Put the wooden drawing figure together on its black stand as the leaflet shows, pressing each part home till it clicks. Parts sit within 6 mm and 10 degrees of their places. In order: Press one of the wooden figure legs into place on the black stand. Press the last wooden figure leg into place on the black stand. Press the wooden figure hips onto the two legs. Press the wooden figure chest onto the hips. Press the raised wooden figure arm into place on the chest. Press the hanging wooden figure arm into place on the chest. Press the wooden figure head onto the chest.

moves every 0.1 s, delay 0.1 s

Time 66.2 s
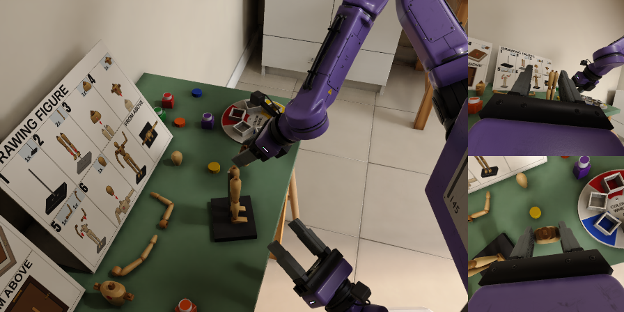C545 R509684439443577528543500590050e584590471 L526665371434450555565499576052e553650265

R519440462494482489500e541495513 L530499537514488511500
R521440461494482488500e531517524 L525499530512490509500
R522440461494482488500e519528527 L518500522508493507500
R522442462493482488500e508528522 L512500515505495504500
R519448467494484489500e500521514 L506500509503497503500
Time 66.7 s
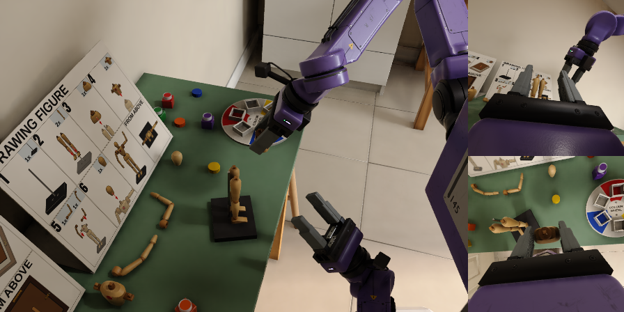C545 R517659424451587508520502598050e599590478 L537665384435433535553493584052e557674286

R516457472495486491500e494515508 L504500505
R512469480497490493500e493510505
R508479487497493495500e494507503
R505488493498496497500e495505502
R502493496e496505502
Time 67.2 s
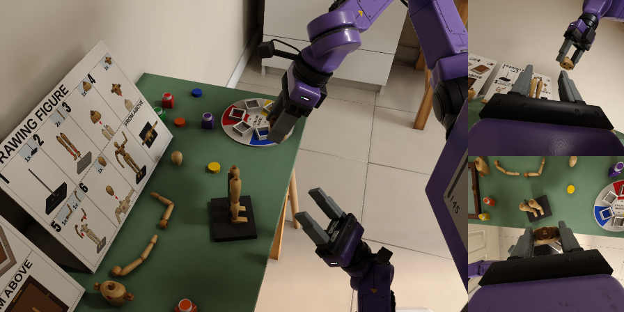C545 R523645415460592496505507600050e598596481 L538665386436431533552492585052e558677290

R501497498500499499500
hold
hold
hold
R497504496500498504500e497506502 L500498487
R492508492501497507500e492510503 L500497474
